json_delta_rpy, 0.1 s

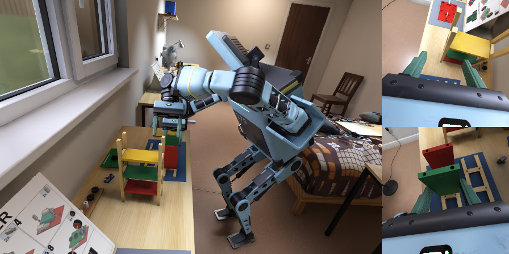R 534 24 100, 23 73 -65, 95 -31 0, 59. L 603 180 240, 22 67 -71, 95 -31 0, 76. Base. Camera 749 785 581, -33 -84 -44, -94 32 10

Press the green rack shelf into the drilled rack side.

{"right": {"position": {"x": 0.0, "y": -0.2, "z": -2.6}, "grip": 0.44}}
